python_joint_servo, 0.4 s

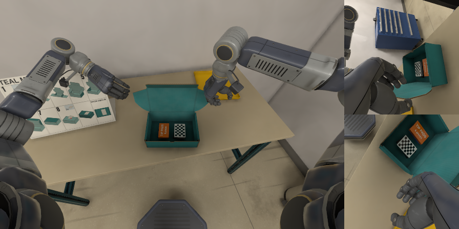R joints 37 101 -88 91 90 -90 -40, 495 -204 1091, 17 -67 -72, 6 74 -67, 30, tips 15 24 124, 21 69 125, 4 69 125, -12 70 122, -27 72 109. L joints 43 80 -70 50 123 -104 -142, 551 217 1076, 34 -53 -78, 82 57 -3, 30, tips 15 -25 124, 21 -69 125, 4 -69 125, -12 -70 121, -28 -71 109. Torso joints 637. Base. Head 0 52. Camera 110 1 1491, 61 0 -79, 0 -100 0
right.servo_j([0.647, 1.770, -1.536, 1.580, 1.574, -1.571, -0.698])
right.gripper.move(0.030)
right.move_thumb(0.015, 0.024, 0.124)
right.move_index(0.021, 0.069, 0.125)
right.move_middle(0.004, 0.069, 0.125)
right.move_ring(-0.012, 0.070, 0.122)
right.move_little(-0.027, 0.072, 0.109)
left.servo_j([0.744, 1.389, -1.224, 0.881, 2.143, -1.817, -2.483])
left.gripper.move(0.030)
left.move_thumb(0.015, -0.025, 0.124)
left.move_index(0.021, -0.069, 0.125)
left.move_middle(0.004, -0.069, 0.125)
left.move_ring(-0.012, -0.070, 0.121)
left.move_little(-0.028, -0.071, 0.109)
torso.move(0.637)
base.move(0.000, 0.000, 0.000)
head.move(0.000, 0.907)

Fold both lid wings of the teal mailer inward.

right.servo_j([0.833, 1.570, -1.345, 1.446, 1.808, -1.517, -1.502])
right.gripper.move(0.029)
right.move_thumb(0.015, 0.024, 0.125)
right.move_middle(0.004, 0.070, 0.125)
right.move_ring(-0.012, 0.070, 0.121)
left.servo_j([0.743, 1.393, -1.223, 0.879, 2.145, -1.818, -2.479])
left.move_thumb(0.015, -0.024, 0.124)
left.move_index(0.021, -0.070, 0.125)
left.move_little(-0.028, -0.072, 0.109)
torso.move(0.634)
